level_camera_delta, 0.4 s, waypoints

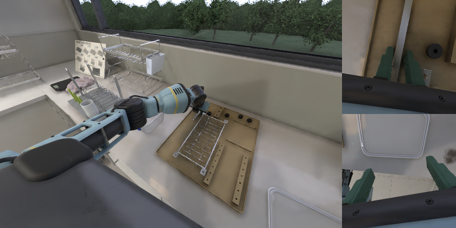R 456 246 -23, 0 100 0, 97 0 -26, 90. L 182 482 543, 29 86 41, 82 0 -58, 20. Base. Head 26 43. Camera 1353, 0 68 73, 100 0 0

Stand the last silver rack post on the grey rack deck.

R500500500 L499500500500500500480 B500500500
